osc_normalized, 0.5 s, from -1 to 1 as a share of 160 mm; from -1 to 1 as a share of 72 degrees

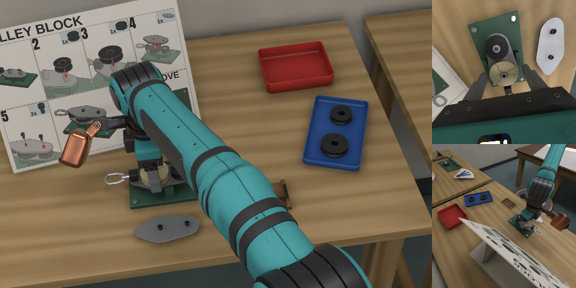R 581 -506 894, 0 0 -100, -42 91 0, 76. Base. Camera 154 231 1877, 25 -63 -74, -95 -30 -6

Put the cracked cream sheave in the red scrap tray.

[-0.005, -0.003, -0.002, 0.000, 0.000, 0.000, 0.34, 0.000, 0.000, 0.000]
